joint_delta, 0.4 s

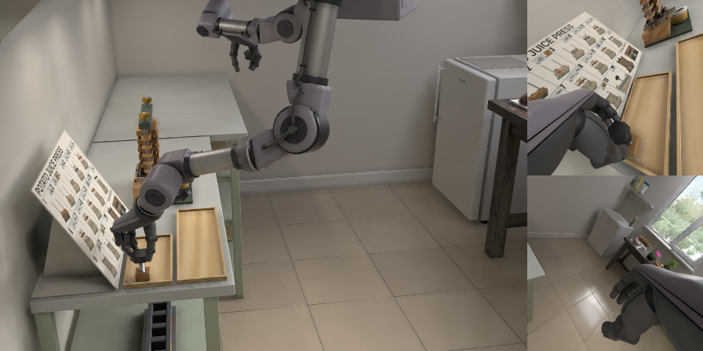R joints 44 13 47 -25 -109 112, 539 -491 330, 0 0 -100, -60 -80 0, 39, tips 14 20 124, 23 74 125, 5 73 126, -11 40 66, -27 38 59. L joints -3 16 76 34 -40 -29, 432 360 74, 0 0 -100, -97 26 0, 36, tips 15 -22 124, 23 -73 125, 5 -73 125, -11 -40 61, -27 -38 56. Torso joints 710. Base. Camera -310 1381 757, 36 -85 -37, -92 -38 -2

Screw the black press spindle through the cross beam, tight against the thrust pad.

R500500500500500500501t500500500i500500500m500500500r500500500l500500500 L479515638384415703485t503469490i499517496m500516495r500499496l500500498 B500500500
